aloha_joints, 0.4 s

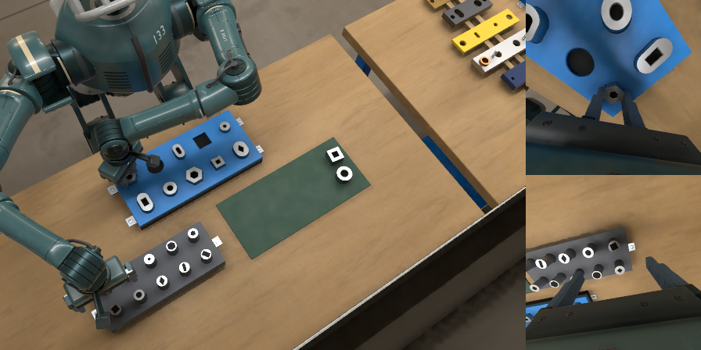R joints 106 43 -96 69 -81 98 -154, 556 -309 132, 0 0 -100, 1 -100 0, 110. L joints 105 -12 -97 93 -76 80 -47, 296 -147 47, 0 0 -100, 52 -86 0, 31. Torso joints 255. Base. Camera 882 -210 1253, -31 27 -91, 53 84 6
[1.832, -0.207, -1.691, 1.616, -1.319, 1.391, -0.815, 0.28, 1.847, 0.745, -1.682, 1.211, -1.407, 1.717, -2.683, 1.00, 0.255, 0.000, 0.000, 0.000]

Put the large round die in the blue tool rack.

[1.830, -0.208, -1.693, 1.617, -1.321, 1.389, -0.815, 0.50, 1.847, 0.745, -1.682, 1.211, -1.407, 1.717, -2.684, 1.00, 0.255, 0.000, 0.000, 0.000]
